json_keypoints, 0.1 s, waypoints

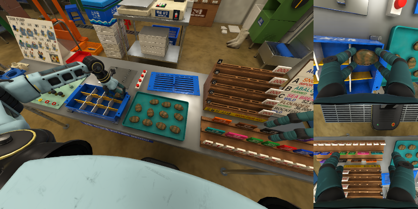R 283 -312 312, 0 0 -100, 0 100 0, 112, tips 19 -66 131, 19 66 131, -19 66 131, -19 -66 131. L 453 346 61, 8 -18 -98, 9 -98 19, 40, tips 19 27 131, 19 -28 131, -19 -28 131, -19 28 131. Base. Camera 125 18 572, 52 14 -84, 25 -97 0
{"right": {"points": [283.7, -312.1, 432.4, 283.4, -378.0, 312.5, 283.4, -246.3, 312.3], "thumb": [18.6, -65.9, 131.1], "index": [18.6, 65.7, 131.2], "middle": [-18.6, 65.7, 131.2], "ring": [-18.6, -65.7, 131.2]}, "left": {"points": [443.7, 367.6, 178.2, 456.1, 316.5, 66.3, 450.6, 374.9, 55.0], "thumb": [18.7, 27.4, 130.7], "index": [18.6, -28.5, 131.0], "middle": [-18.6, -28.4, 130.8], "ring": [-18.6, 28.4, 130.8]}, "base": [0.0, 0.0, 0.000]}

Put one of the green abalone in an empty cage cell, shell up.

{"right": {"points": [283.6, -312.1, 432.4, 283.5, -378.1, 312.4, 283.5, -246.4, 312.3], "thumb": [18.6, -65.8, 131.2]}, "left": {"points": [444.3, 366.9, 178.9, 456.5, 324.5, 65.1, 452.1, 368.7, 57.1], "thumb": [18.7, 25.6, 130.4], "index": [18.6, -26.0, 130.5], "middle": [-18.6, -26.6, 130.5], "ring": [-18.6, 26.4, 130.4]}, "base": [0.2, -0.1, 0.000]}
